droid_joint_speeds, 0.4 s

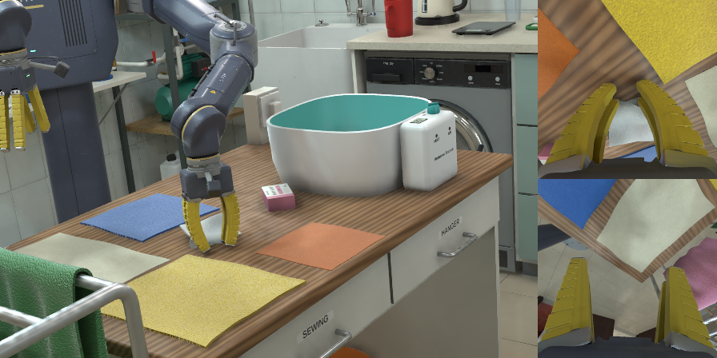R joints 80 31 -72 100 131 -131 49, 592 -140 236, 0 0 -100, 91 -42 0, 110. L joints 74 17 -91 52 104 -87 62, 758 165 9, 6 0 -100, -1 -100 0, 30. Camera 2342 -215 634, -91 29 -30, 33 94 -10

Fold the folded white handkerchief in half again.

[0.00, 0.00, 0.00, 0.00, 0.00, 0.00, 0.00, 0.00, 0.00, 0.01, 0.00, 0.00, 0.00, 0.00, 0.02, 0.69]
